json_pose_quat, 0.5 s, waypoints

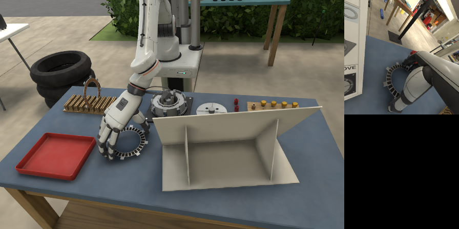R 763 5 23, -2 -4 -100, 82 -57 1, 136, tips 21 -17 173, 30 151 175, 5 156 175, -17 148 173, -40 146 146. Base. Camera 1304 316 636, -75 -19 -64, -19 98 -7
{"arm": {"position": [0.763, 0.005, 0.023], "rotation": [0.014, 0.886, 0.462, -0.019], "gripper": 0.136, "thumb": [0.021, -0.017, 0.173], "index": [0.030, 0.151, 0.175], "middle": [0.005, 0.156, 0.175], "ring": [-0.017, 0.148, 0.173], "little": [-0.040, 0.146, 0.146]}, "base": [0.000, 0.000, 0.000]}

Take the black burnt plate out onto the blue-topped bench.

{"arm": {"position": [0.764, 0.004, 0.015], "rotation": [0.014, 0.886, 0.462, -0.018], "gripper": 0.134, "thumb": [0.021, -0.015, 0.174], "index": [0.029, 0.150, 0.176], "middle": [0.005, 0.152, 0.176], "ring": [-0.017, 0.149, 0.173], "little": [-0.040, 0.147, 0.146]}}
